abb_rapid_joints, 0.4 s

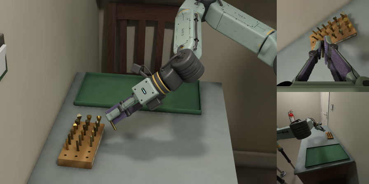R joints 37 107 -90 128 51 -77 -49, 752 200 116, 78 10 -62, -28 -83 -49, 6. Torso joints 601. Base. Camera 635 1270 790, 4 -87 -49, -100 -7 4
MoveAbsJ [37.3,107.2,-90.1,127.6,51.0,-76.8,-48.6], vmax, fine, tool0;
g_MoveTo 5.6;
Set_torso [600.8];
Set_base [0.0,0.0,0.0];

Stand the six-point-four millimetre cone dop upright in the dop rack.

MoveAbsJ [33.1,107.7,-94.0,126.1,43.9,-78.5,-60.6], vmax, fine, tool0;
g_MoveTo 0.0;
Set_torso [602.3];
Set_base [0.1,0.0,0.0];
